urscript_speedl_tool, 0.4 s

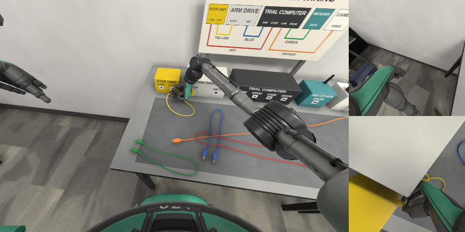R -10 485 506, -84 51 19, 48 86 -16, 0, tips 12 39 125, 25 57 125, 5 50 125, -10 42 56, -22 41 51. L -403 287 302, 33 94 4, 70 -21 -69, 96, tips 15 12 123, 21 -106 124, 4 -106 125, -13 -107 122, -28 -104 102. Base. Head 0 49. Camera 527, 0 80 60, 100 0 0

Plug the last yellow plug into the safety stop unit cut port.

speedl(in_tool([0.008, -0.006, 0.001, 0.00, 0.00, 0.00]), a=5) # right
rq_move(255) # right
set_thumb([0.000, 0.000, 0.000]) # right
set_index([0.000, 0.000, 0.000]) # right
set_middle([0.000, 0.000, 0.000]) # right
set_ring([0.000, 0.000, 0.000]) # right
set_little([0.000, 0.000, 0.000]) # right
speedl(in_tool([0.000, 0.000, 0.000, 0.00, 0.00, 0.00]), a=5) # left
rq_move(0) # left
set_thumb([0.000, 0.000, 0.000]) # left
set_index([0.000, 0.000, 0.000]) # left
set_middle([0.000, 0.000, 0.000]) # left
set_ring([0.000, 0.000, 0.000]) # left
set_little([0.000, 0.000, 0.000]) # left
set_base([0.000, 0.000, 0.000])
set_head([0.00, 0.00])
